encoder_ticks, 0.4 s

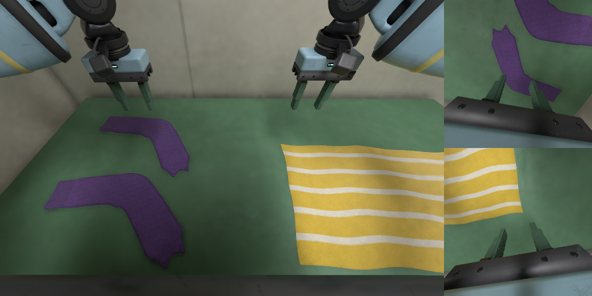R joints 129 37 -82 88 96 -103 52, 559 -212 990, 0 0 -100, 0 100 0, 49. L joints 130 38 -84 89 97 -102 54, 558 210 988, 0 0 -100, -2 100 0, 49. Torso joints 350. Base. Head 0 51. Camera 209 0 1245, 63 0 -78, 0 -100 0
3518,2469,1115,3053,3144,871,2645,49,3527,2475,1098,3061,3153,891,2661,49,350,0,0,2048,2049,2628

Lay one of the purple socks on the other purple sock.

3518,2471,1115,3052,3143,872,2642,49,3527,2473,1097,3060,3153,890,2662,49,350,6,53,2042,2049,2628
